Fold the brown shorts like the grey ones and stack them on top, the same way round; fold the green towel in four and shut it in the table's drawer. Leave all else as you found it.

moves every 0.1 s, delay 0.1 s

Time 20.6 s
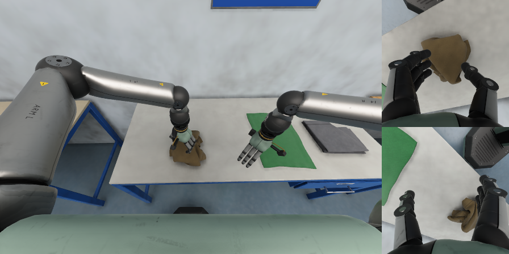C552 R576639322500600500429500430126t500425645i523574647m500574647r477574647e632541283 L494643335499600500408499540062t500543645i523463647m500463647r477463647e429540322 E500552

L535521503501491499500t500496500i500499500m500499500r500499500
L533522502501491500500
L531522502500491500500t500499500i500499500m500499500r500499500
L529522502500492499500
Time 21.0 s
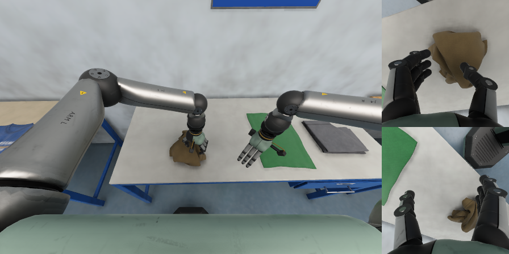C552 R576639322500600500429500430126t500425645i523574647m500574647r477574647e632541283 L510653337499600499404499527059t500540645i523463647m500463647r477463647e445549323 E500552

L525521501501493499500
L522519500501494500500e528514495
L519517500501495500500e527511495
L516515500500495499500
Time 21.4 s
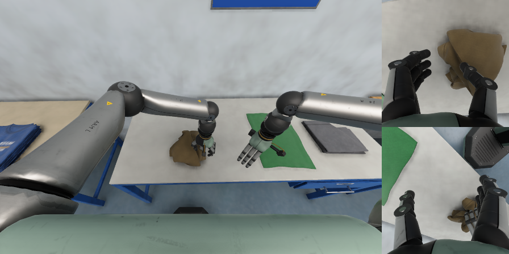C552 R576640322500600500429500430126t500425645i523574647m500574647r477574647e632542283 L519662337499600500402499518059t500540645i523463647m500463647r477463647e454556322 E500552

L509508499500497499500
L502501500
hold
hold
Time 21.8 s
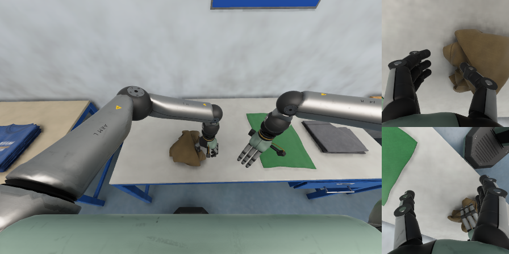C552 R576639322500600500429500430126t500425645i523574647m500574647r477574647e632541283 L523665338500600500401500515059t500540645i523463647m500463647r477463647e459558321 E500552

hold
hold
hold
L498499499
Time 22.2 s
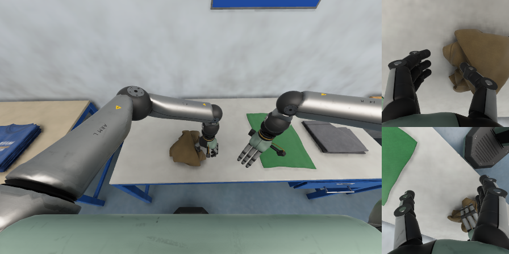C552 R576639322500600500429500430126t500425645i523574647m500574647r477574647e632541283 L523665338500600500401500515059t500540645i523463647m500463647r477463647e459558321 E500552

hold
hold
hold
L499511499
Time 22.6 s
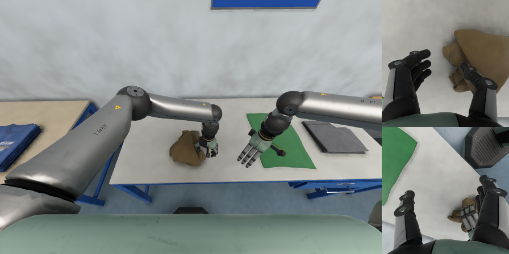C552 R576639322500600500429500430126t500425645i523574647m500574647r477574647e632541283 L522665338500600500401500515059t500540645i523463647m500463647r477463647e459558321 E500552

L500523499
L500528498
L500525499
L499515499
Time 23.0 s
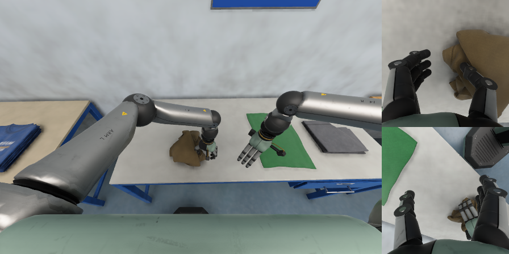C552 R576639322500600500429500430126t500425645i523574647m500574647r477574647e632541283 L523674337500600500401500515059t500540645i523463647m500463647r477463647e461564319 E500552

hold
hold
L499499499
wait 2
L500501499
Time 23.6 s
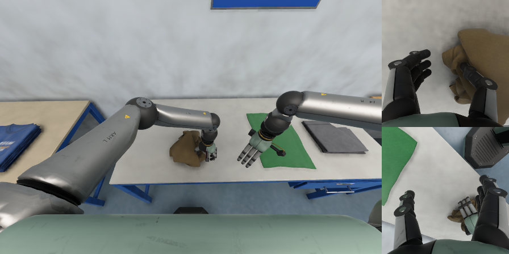C552 R576639322500600500429500430126t500425645i523574647m500574647r477574647e632541283 L523677338500600500401500515059t500540645i523463647m500463647r477463647e462566318 E500552

L500503499
L499505499
L498505499
L498505499
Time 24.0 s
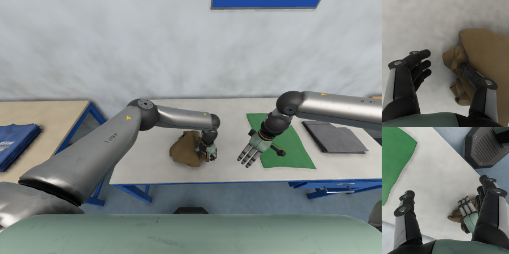C552 R576639322500600500429500430126t500425645i523574647m500574647r477574647e632541283 L523679338500600500401500515059t500540645i523463647m500463647r477463647e463567318 E500552

L499505499
L499505499
L499504499
L499504499
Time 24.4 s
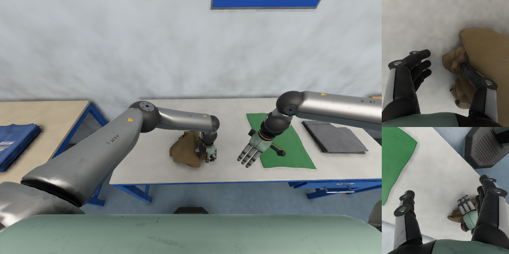C552 R576639322500600500429500430126t500425645i523574647m500574647r477574647e632541283 L523681338500600500401500515059t500540645i523463647m500463647r477463647e464569317 E500552

L499505499
L500505499
L500505499
L500505499t500499500
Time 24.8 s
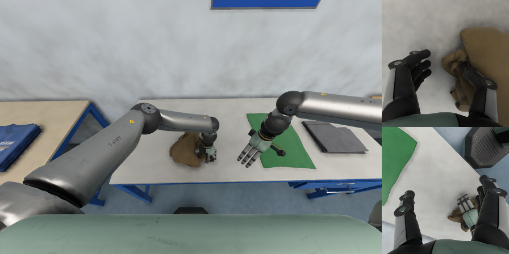C552 R576639323500600500429500430126t500425645i523574647m500574647r477574647e632541283 L523684338500600500401500515060t500540645i523463647m500463647r477463647e465571317 E500552

L499505499
L499499499500500500500
hold
hold
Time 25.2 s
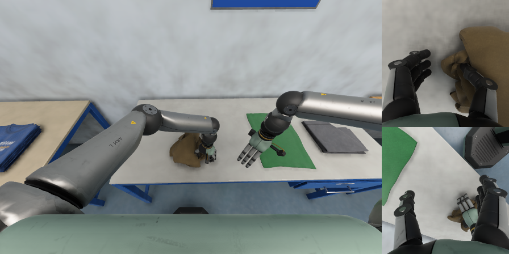C552 R576639323500600500429500430126t500425645i523574647m500574647r477574647e632541284 L523684338499600500401499515059t500540645i523463647m500463647r477463647e465571316 E500552

hold
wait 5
Lt500498500i500501500m500501500r500501500
Lt500495500i500505500m500505500r500505500
hold
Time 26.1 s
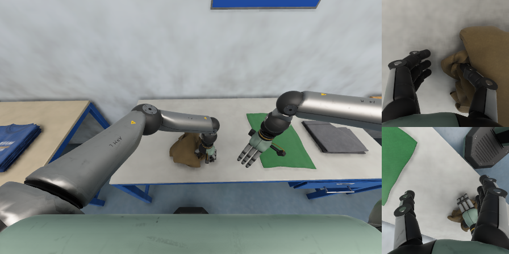C552 R576639322500600500429500430126t500425645i523574647m500574647r477574647e632541283 L523684338499600500401499515058t500539645i523463647m500463647r477464647e465571316 E500552

Lt500495500i500505500m500505500r500505500
Lt500495500i500505500m500505500r500505500
Lt500495500i500505500m500505500r500505500
Lt500495500i500505500m500505500r500505500
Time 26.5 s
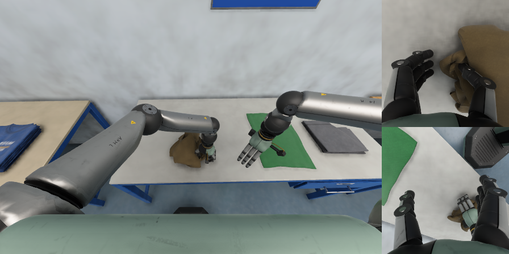C552 R576639322500600500429500430126t500425645i523574647m500574647r477574647e632541283 L523684338499600500401499515049t500536645i523469647m500469647r477469647e465571316 E500552

Lt500495500i500505500m500505500r500505500
Lt500495500i500505500m500505500r500505500
Lt500495500i500505500m500505500r500505500
Lt500495500i500505500m500505500r500505500
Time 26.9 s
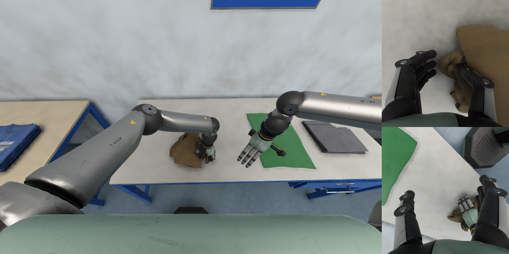C552 R576639322500600500429500430126t500425645i523574647m500574647r477574647e632541283 L523684338499600500401499515039t500531645i523475647m500475647r477475647e465571316 E500552

Lt500494500i500505500m500505500r500505500
Li500505500m500505500r500505500
Lt500494500i500505500m500505500r500505500
Lt500494500i500505500m500505500r500505500
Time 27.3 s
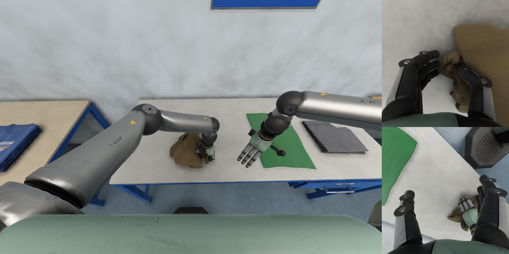C552 R576639322500600500429500430126t500425645i523574647m500574647r477574647e632541283 L523684338499600500401499515029t500527645i523481647m500481647r477481647e465571316 E500552

Lt500494500i500505500m500505500r500505500
Lt500494500i500505500m500505500r500505500
L499501498t500494500i500505500m500505500r500505500
Lt500493500i500505500m500506500r500505500
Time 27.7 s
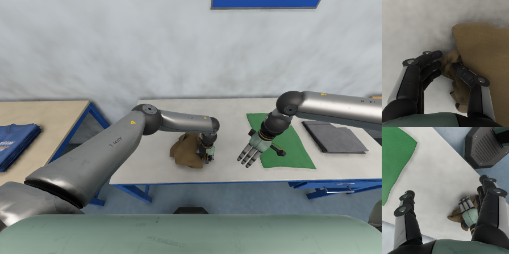C552 R576639322500600500429500430126t500425645i523574647m500574647r477574647e632541283 L523684338499600500401499515020t500523646i523486647m500486647r477486647e465571316 E500552

Lt500493499i500505500m500506500r500506500
L500501499t500498499i500505500m500506500r500506500
Li500505500m500507499r500506500
Li500506500m500508499r500506499
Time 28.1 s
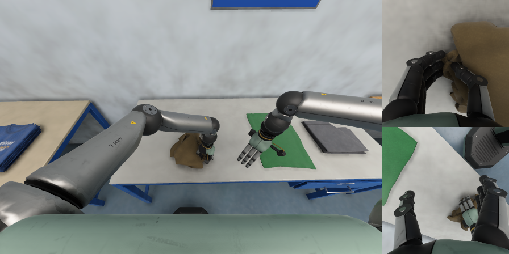C552 R576639323500600500429500430126t500425645i523574647m500574647r477574647e632541283 L523684338499600500401499515014t500521646i523492647m500490648r477492647e465571316 E500552

L499501499i500506500m500508499r500506500
Li500506500m500507499r500506500
Lt500496499i500502499m500504498r500502499
Lt500483494i500507496m500511495r500507496
